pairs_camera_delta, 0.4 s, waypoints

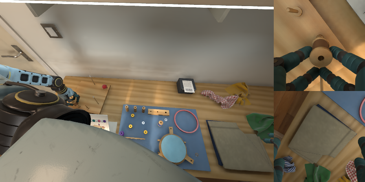R 542 226 364, 0 54 84, -52 -72 46, 112, tips 19 -66 131, 19 66 131, -19 66 131, -19 -66 131. L -450 70 741, 0 54 84, -75 55 -36, 22, tips 19 21 131, 19 -17 131, -19 -6 130, -19 6 130. Base. Head 29 57. Camera 751, 0 -54 -84

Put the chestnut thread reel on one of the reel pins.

R: position x=+0 y=+0 z=+0 rotation rx=+0.0 ry=-0.2 rz=+0.0 index index_x=+0 index_y=+0 index_z=+0 middle middle_x=+0 middle_y=+0 middle_z=+0 ring ring_x=+0 ring_y=+0 ring_z=+0 | L: position x=+1 y=+7 z=+9 rotation rx=+0.3 ry=+0.1 rz=-0.1 grip=-15 thumb thumb_x=+0 thumb_y=-3 thumb_z=-1 index index_x=+0 index_y=+6 index_z=-2 middle middle_x=+0 middle_y=+4 middle_z=-2 ring ring_x=+0 ring_y=-4 ring_z=-2 | base forward=+0 left=+0 turn_left=+0.0 | head pan=+0.0 tilt=-0.1
